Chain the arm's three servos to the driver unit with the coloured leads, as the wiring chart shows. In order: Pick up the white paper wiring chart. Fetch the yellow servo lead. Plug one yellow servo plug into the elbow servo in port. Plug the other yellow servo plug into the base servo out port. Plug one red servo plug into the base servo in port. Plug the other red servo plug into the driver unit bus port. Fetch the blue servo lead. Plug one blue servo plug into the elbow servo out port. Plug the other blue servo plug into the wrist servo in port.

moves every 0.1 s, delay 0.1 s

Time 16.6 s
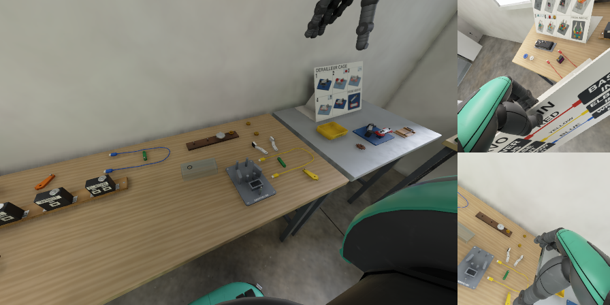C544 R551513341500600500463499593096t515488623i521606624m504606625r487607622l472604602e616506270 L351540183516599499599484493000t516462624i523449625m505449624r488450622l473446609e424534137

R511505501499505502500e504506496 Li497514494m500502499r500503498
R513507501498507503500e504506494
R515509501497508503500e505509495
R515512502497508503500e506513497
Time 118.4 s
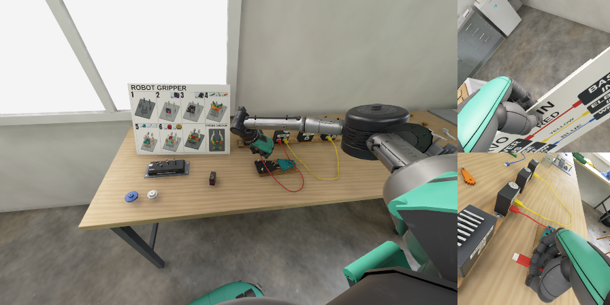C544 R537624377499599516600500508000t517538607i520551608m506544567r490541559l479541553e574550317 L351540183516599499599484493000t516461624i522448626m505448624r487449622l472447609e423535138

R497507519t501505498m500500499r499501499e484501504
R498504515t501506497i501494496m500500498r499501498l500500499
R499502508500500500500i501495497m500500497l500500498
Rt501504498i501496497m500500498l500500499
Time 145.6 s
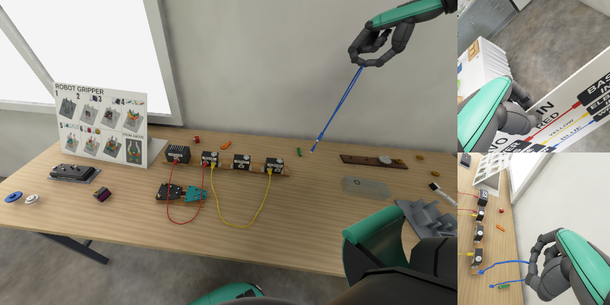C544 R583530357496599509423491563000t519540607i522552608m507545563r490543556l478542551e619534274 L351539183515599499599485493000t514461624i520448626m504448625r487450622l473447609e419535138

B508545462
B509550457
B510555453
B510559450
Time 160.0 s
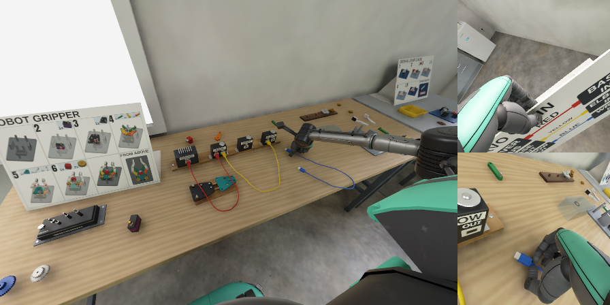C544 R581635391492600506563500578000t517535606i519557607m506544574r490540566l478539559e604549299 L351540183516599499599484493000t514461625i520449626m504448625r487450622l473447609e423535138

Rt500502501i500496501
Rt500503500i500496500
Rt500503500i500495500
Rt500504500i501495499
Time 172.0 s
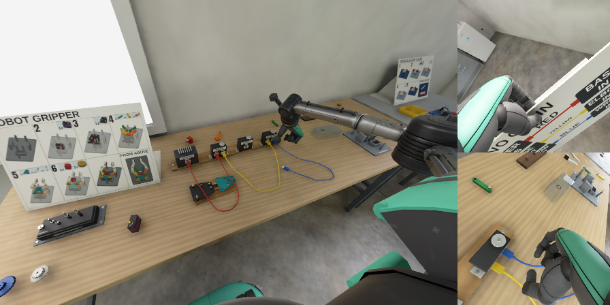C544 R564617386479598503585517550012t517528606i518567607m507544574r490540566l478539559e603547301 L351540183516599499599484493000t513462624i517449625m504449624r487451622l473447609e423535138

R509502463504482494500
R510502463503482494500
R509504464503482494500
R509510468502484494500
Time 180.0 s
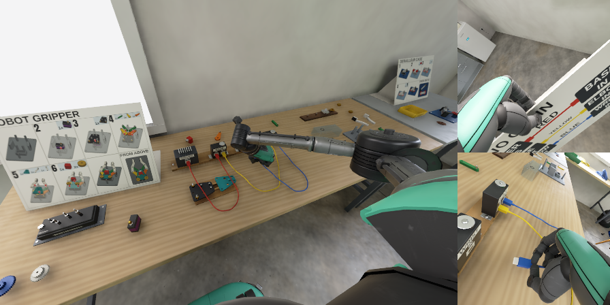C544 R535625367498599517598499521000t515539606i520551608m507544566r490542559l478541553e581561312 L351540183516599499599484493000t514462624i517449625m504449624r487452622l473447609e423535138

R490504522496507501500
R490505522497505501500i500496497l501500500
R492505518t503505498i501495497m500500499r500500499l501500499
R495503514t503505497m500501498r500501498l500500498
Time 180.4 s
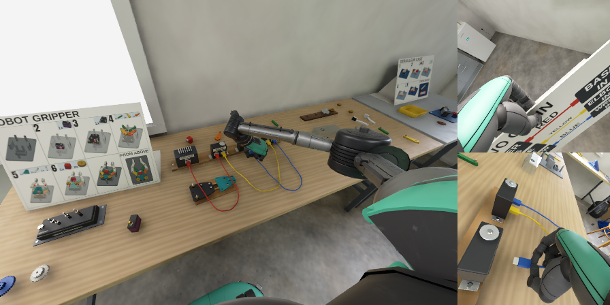C544 R531626375498599511599501512000t515539606i519551608m507544567r490542559l478541554e570562314 L351540183516599499599484493000t514462624i517449625m504449624r487452622l473447609e423535138

R498502508501500500500t503505498i501495497
Rt502503499i499496498
Rm500500501r500499500l501500501
Rr500499501
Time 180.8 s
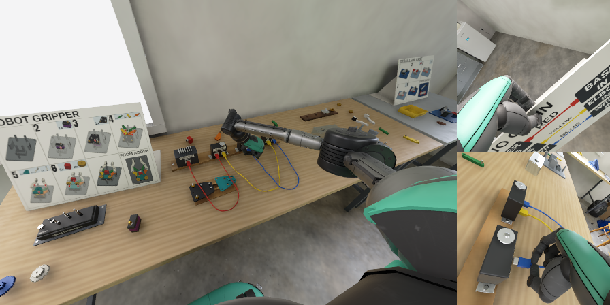C544 R529627378498599512599501512000t515538607i519551609m507545565r490543558l478541552e568562315 L351540183516599499599484493000t514462624i517449625m504449624r487452622l473447609e423535138

Rm500499502
R500500501t503504498r500500501
R499499503
R498499504501499500500
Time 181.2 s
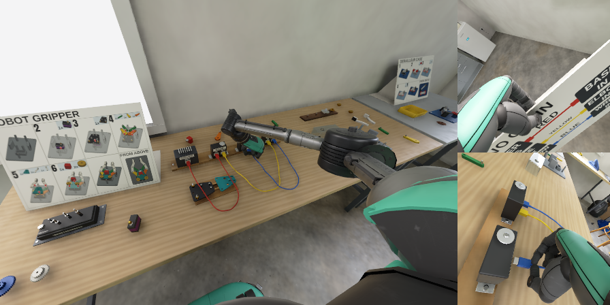C544 R530627378498599512599501512000t515538607i519551609m507544566r490542559l479541553e568562315 L351540183516599499599484493000t514462624i517449625m504449624r487452622l473447609e423535138

R498499504501498500500
R498500504
R498500505
R498500505
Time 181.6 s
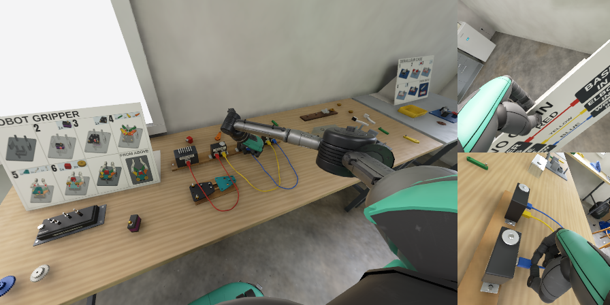C544 R529627380498599513599500514000t515538607i519551609m507544567r490542559l479541553e566562315 L351540183516599499599484493000t514462624i517449625m504449624r487452622l473447609e423535138

R499499504
Ri501496497e498496502
Rt503505498 Lt502480492m500502499r501503499
Ri501495496m500501499r500500499l500500499
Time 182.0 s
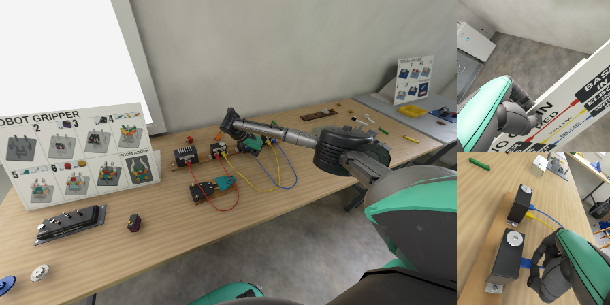C544 R528627381498599513599500514000t515538607i519551609m507544567r490542559l479541553e566562316 L351540183516599499599484493000t514462624i517449625m504449624r487452622l473447609e423535138

Rt503506497i501494496m500501498r500501498
R500500502t504508496i502492495
R499500503t504513492i503488491
R498500505t505518488i504483487
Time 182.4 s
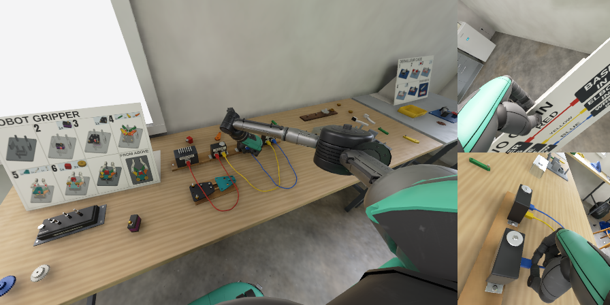C544 R528627381498599513599500514000t515539606i519551608m507545565r490543557l478541552e565561316 L351540183516599499599484493000t514462624i517449625m504449624r487452622l473447609e423535138

R497499506t505518488m500500499l500501499
Rr500500499
R497499505m500500498
R497499506
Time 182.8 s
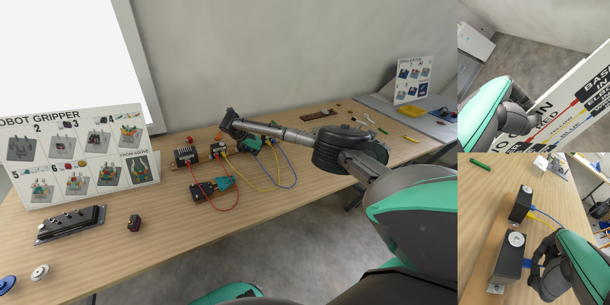C544 R528627382498599513599500514000t515540606i519552608m507545564r490543557l478542552e564561317 L351540183516599499599484493000t514462624i517449625m504449624r487452622l473447609e423535138

hold
R496499506
R497500505
R497499505r499501499
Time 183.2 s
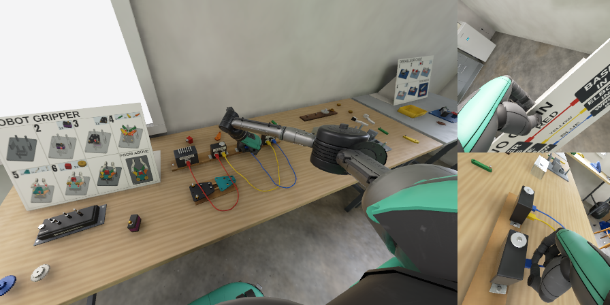C544 R527627383498599512599500514000t515540606i519552608m507545563r490543557l478542551e563561317 L351540183516599499599484493000t514462624i517449625m504449624r487452622l473447609e423535138

R497498506
hold
hold
R497499506
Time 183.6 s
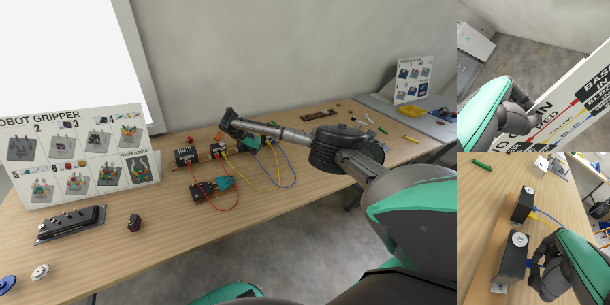C544 R527627383498599512599500514000t515540606i519552608m507545563r489543556l478542551e562562317 L351540183516599499599484493000t514462624i517449625m504449624r487452622l473447609e423535138

hold
hold
R501500499t505516490i504484488l500500499
R502500498t504513492i503487491
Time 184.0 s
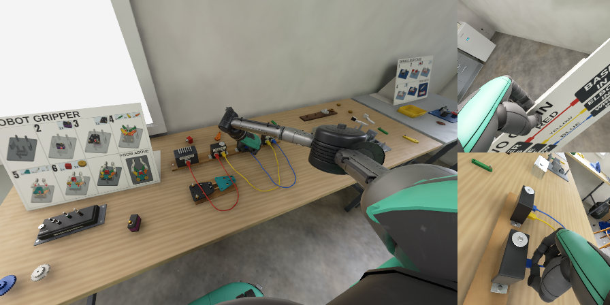C544 R527627383498599513599500514000t515540606i519552608m507545563r489543556l478542551e563562317 L351540183516599499599484493000t514462624i517449625m504449624r487452622l473447609e423535138

R502500498t504511494i503489493
Rt503507496i501493495
Rt503503498i501495497
Ri501496497m500500501r500499501l501500501
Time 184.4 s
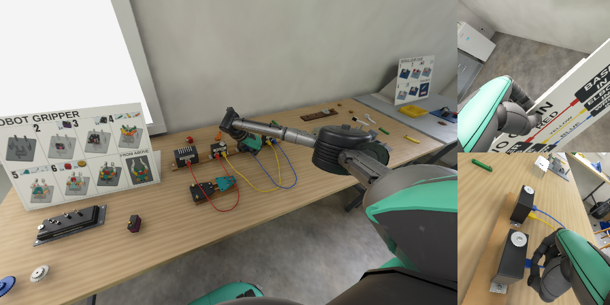C544 R528627382498599513599501514000t515539606i519551608m507545563r489543556l478542550e565562316 L351540183516599499599484493000t514462624i517449625m504449624r487452622l473447609e423535137

Rt503503499m500500502
Rt503500499i500501498m499500503r500498503l501498502
Rt502494501i499508499m499499504r500499504l501499503
Rt502490500i498513500m500499508r500498508l501499505
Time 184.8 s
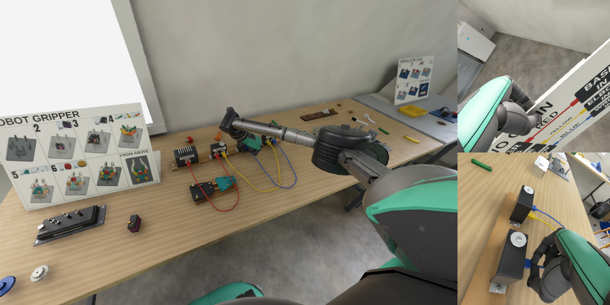C544 R528627382498599513599501514000t516538606i519552608m506545565r490542558l478541552e565562316 L351540183516599499599484493000t514462624i517449625m504449624r487452622l473447609e423535137

Rt501490501i498512501m500499505l500499504
hold
Rt500498500m500500502r500500502l500500502
Rm500500504
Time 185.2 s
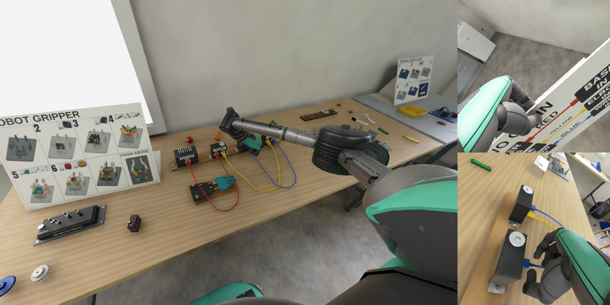C544 R528627382498599513599501514011t517528607i517565608m506543571r490540565l478539557e565562316 L351540183516599499599484493000t514462624i517449625m504449624r487452622l473447609e423535138

R500498500l501500502
R501490499
R501481499
R501474499l500499501
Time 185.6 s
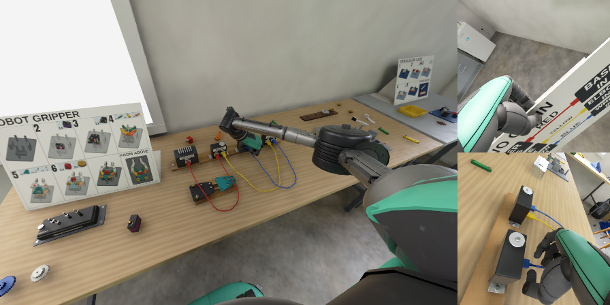C544 R528624382498599513599500514011t517528606i517566608m506543574r490540566l479540559e566560316 L351540183516599499599484493000t514462624i517449625m504449624r487452622l473447609e423535138

R501473499
R501482499l500500501
hold
hold
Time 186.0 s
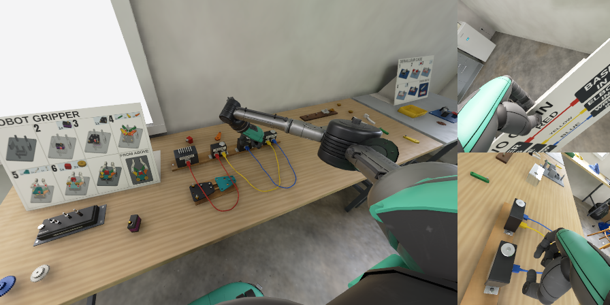C544 R528616381498599513599501514011t517528606i517566608m506543574r490540566l478539559e568558317 L351540183516599499599484493000t514462624i517449625m504449624r487452622l473447609e423535138

R500500500
R501498500t500498500i500503500
R505487497500498500500t499492501i499508499
R512476492499495500500t498488502i498513501
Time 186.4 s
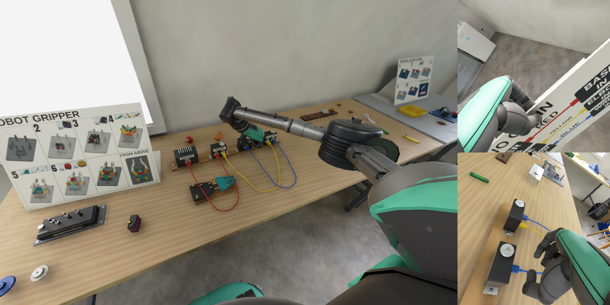C544 R528615381498599513599500514013t517527606i517567608m506543575r490540566l478539560e569557316 L351540183516599499599484493000t514462624i517449625m504449624r487452622l473447609e423535137

R524472483498490499500t497486508i498513507e538484492
R535474475497486498500t498488508
R542476472497483498500i500506506
R543477471496483498500t499496502
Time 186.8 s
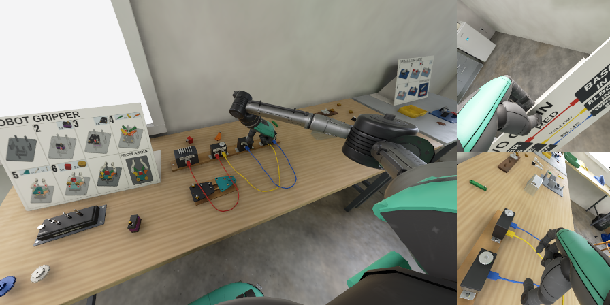C544 R539604373498599510596499530036t514512614i515581614m506543575r490540566l478539560e588551311 L351540183516599499598484493000t514462624i517449625m504449624r487452622l473447609e423535138

R542477471496483498500i500502501
R541477471496483498500t501500500
R541477471496483499500
R541476471496483499500 Lt501480492r501503498
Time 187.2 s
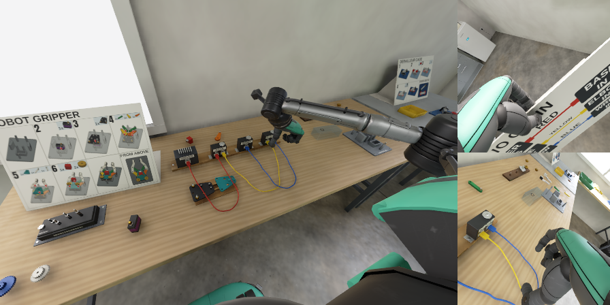C544 R556595361499600506585498552039t515509615i515584616m506543575r490540566l478539560e609543295 L351540183516599499598484493000t514462624i517449625m504449624r487452622l473447609e423535138

R542476471497483499500
R540477472497483499500
R533481477497486499500
R524486484498490500500e512489463
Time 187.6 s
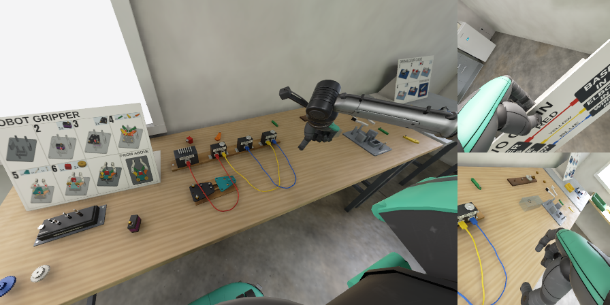C544 R573586350500600502570499571039t515509615i515584616m506543575r490540566l478539560e622532273 L351540183516599499599484493000t513462624i517449625m504449624r488452622l473447609e423535138

R513492492498495500500
R504497498499498500500
hold
hold
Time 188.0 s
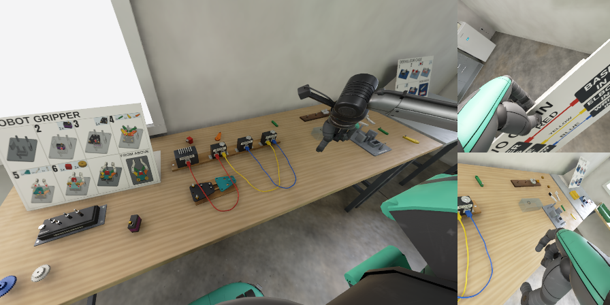C544 R578583346500600500565500576039t515509615i515584616m506543575r490540566l478539560e623532268 L351540183516599499599484493000t513462624i517449625m504449624r487452622l473447609e423535138

hold
B500497500
B500493499
B501487499
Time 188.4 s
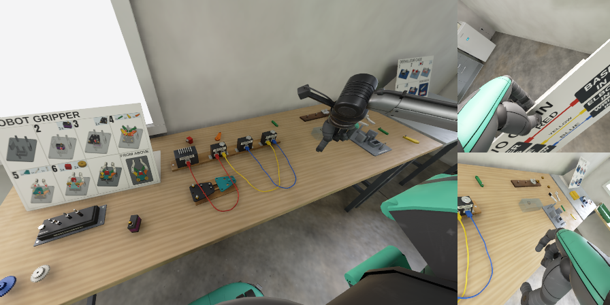C544 R578582347500600500565500576039t515509615i515584616m506543575r490540566l478539560e624532269 L351541183516599499598484493000t513462624i517449625m504449624r487452622l473447609e424535138

B501482499
B501477499
B501472498
B502467498
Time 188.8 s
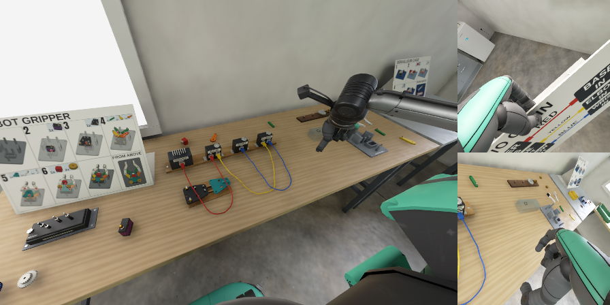C544 R578583347500600500565500576039t515509615i515584616m506543575r490540566l478539560e625532269 L351541183516599499598484493000t513462624i517449625m504449624r488452621l473447609e425535138

B502462498
R502501501 B502458498
Lr500502499 B502453498
B503450497
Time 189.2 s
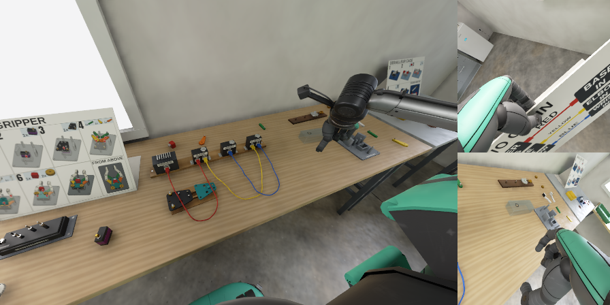C544 R578583347500600500565500576039t515509615i515584616m506543575r490540566l478539560e626532269 L351541183516599499598484493000t513462624i517449625m504449624r488452621l473447609e426535139

B503447497
B503444497
B502441497
B503439497
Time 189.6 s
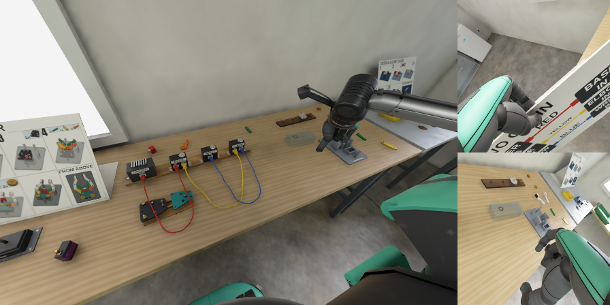C544 R578583347500600500565500576039t515509615i515584616m506543575r490540566l478539560e627532269 L351541183516599499598484493000t513462624i517449625m504449624r487452622l473447609e426535139

B503438497
B503437496
B503436496
B503435496
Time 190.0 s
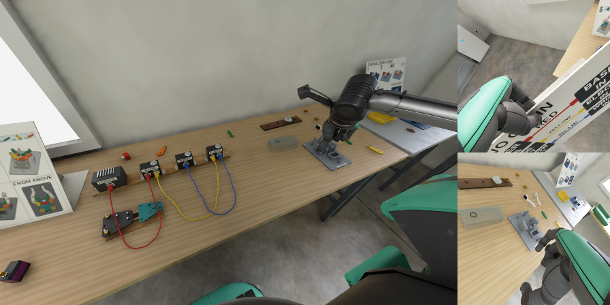C544 R578583347500600500565500576039t515509615i515584616m506543575r490540566l478539560e626532269 L351540183516599499599484493000t513462624i517449625m504449624r487452622l473447609e426535139

B503436497
B503437497
B503438497
B503440496
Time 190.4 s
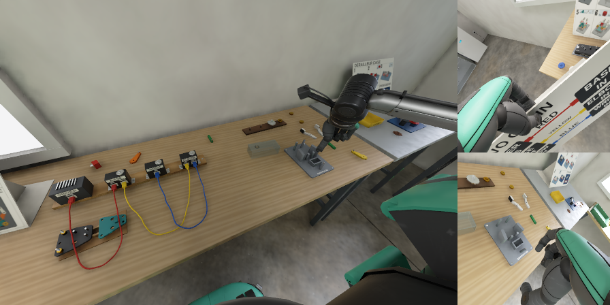C544 R578583347500600500565500576039t515509615i515584616m506543575r490540566l478539560e626532269 L351540183516599499599484493000t513462624i517449625m504449624r487452622l473447609e426535139

B503443497
B503445497
B502448497
B502451497
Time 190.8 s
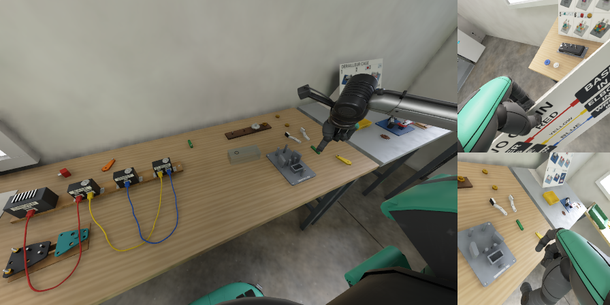C544 R578583347500600500565500576039t515509615i515584616m506543575r490540566l478539560e626532269 L351540183516599499599484493000t513462624i517449625m504449624r487452622l473447609e425535139

B502455498
B502459498
B502464498
B502468498
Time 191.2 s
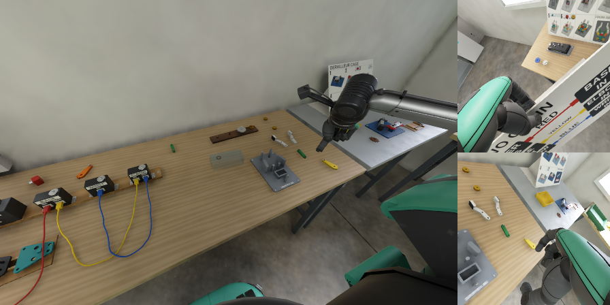C544 R578583347500600500565500576039t515509615i515584616m506543575r490540566l478539560e624532269 L351540183515599499599485493000t513462624i517449625m504449624r487452622l473447609e424535138

B502473498
B501478499
B501484499
B500489500
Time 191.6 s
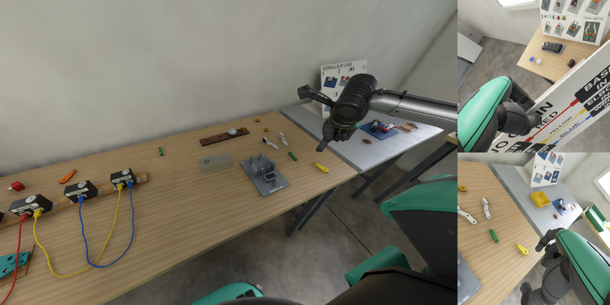C544 R578583346500600500565500576039t515509615i515584616m506543575r490540566l478539560e624532268 L351540183515599499599485493000t513462624i517449625m504449624r487452622l473447609e423535138

hold
hold
hold
hold
